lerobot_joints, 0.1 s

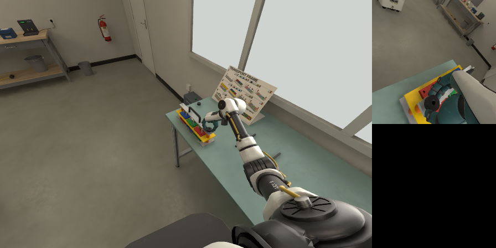R joints 28 30 79 53 -81 -43, 536 -372 949, -1 0 -100, 77 64 -1, 23, tips 15 29 124, 24 67 125, 6 67 125, -10 43 56, -22 42 51. Torso joints 453. Base. Head -22 45. Camera 67 -36 1558, 65 -26 -71, -37 -93 0
{"j1.pos": 27.5, "j2.pos": 29.8, "j3.pos": 79.2, "j4.pos": 52.9, "j5.pos": -81.4, "j6.pos": -43.3, "grip.pos": 24, "thumb_x.pos": 14.6, "thumb_y.pos": 29.1, "thumb_z.pos": 124.0, "index_x.pos": 24.0, "index_y.pos": 67.2, "index_z.pos": 125.4, "middle_x.pos": 5.6, "middle_y.pos": 67.0, "middle_z.pos": 125.1, "ring_x.pos": -10.2, "ring_y.pos": 42.9, "ring_z.pos": 56.0, "little_x.pos": -22.0, "little_y.pos": 42.0, "little_z.pos": 51.1, "t1.pos": 453.0, "forward.pos": 0.0, "left.pos": 0.0, "turn_left.pos": 0.0, "pan.pos": -21.9, "tilt.pos": 45.0}

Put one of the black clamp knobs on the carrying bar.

{"j1.pos": 20.5, "j2.pos": 26.9, "j3.pos": 89.3, "j4.pos": 35.4, "j5.pos": -74.0, "j6.pos": -14.4, "grip.pos": 8, "thumb_x.pos": 16.7, "thumb_y.pos": 49.1, "thumb_z.pos": 117.9, "index_x.pos": 22.5, "index_y.pos": 56.4, "index_z.pos": 122.4, "middle_x.pos": 5.8, "middle_y.pos": 58.5, "middle_z.pos": 121.9, "ring_x.pos": -10.3, "ring_y.pos": 43.2, "ring_z.pos": 55.9, "little_x.pos": -21.6, "little_y.pos": 41.7, "little_z.pos": 51.3, "t1.pos": 453.1, "forward.pos": 0.2, "left.pos": -0.1, "turn_left.pos": 0.0, "pan.pos": -21.9, "tilt.pos": 45.0}
